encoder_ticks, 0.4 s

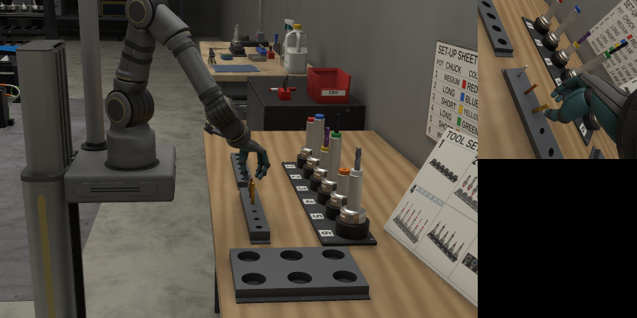R joints 39 8 5 136 66 34 -116, 383 -97 110, 1 0 -100, 90 44 1, 24, tips 13 21 104, 20 58 105, 6 58 106. Torso joints 573. Base. Camera 211 -1543 616, 9 95 -30, 100 -9 2
2489,2140,2106,3595,2804,2436,726,24,13,21,104,20,58,105,6,58,106,573,0,0,2048

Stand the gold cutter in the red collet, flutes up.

2503,2223,2120,3597,2919,2401,582,24,13,20,104,20,58,105,6,58,106,573,0,0,2048
